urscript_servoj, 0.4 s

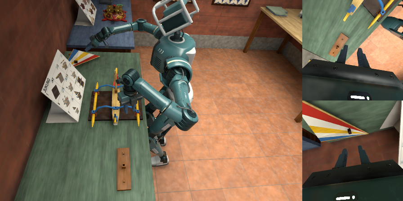R joints 65 62 -69 93 -128 48 37, 628 -358 161, 74 4 -67, -4 100 1, 34. L joints 105 92 -80 124 -76 111 -30, 300 398 282, 0 0 -100, -90 -44 0, 30. Torso joints 397. Base. Camera 318 1109 1062, -12 -70 -70, -99 7 9
servoj([1.1405, 1.0747, -1.2127, 1.6172, -2.2350, 0.8296, 0.6533]) # right
rq_move(177) # right
servoj([1.8350, 1.6058, -1.3999, 2.1577, -1.3267, 1.9325, -0.5211]) # left
rq_move(186) # left
set_torso([0.397])
set_base([0.000, 0.000, 0.0000])

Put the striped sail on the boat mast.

servoj([1.1406, 1.0757, -1.2124, 1.6207, -2.2375, 0.8304, 0.6560]) # right
servoj([1.8348, 1.6078, -1.4002, 2.1570, -1.3270, 1.9327, -0.5237]) # left
set_base([0.004, -0.014, 0.0347])
